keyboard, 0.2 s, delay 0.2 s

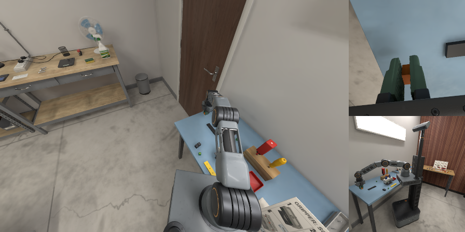R 264 728 633, 0 100 0, 46 0 -89, 12. Base. Camera 1617, 0 77 63, 100 0 0

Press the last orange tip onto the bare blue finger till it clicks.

> d9 r16 s43 x12
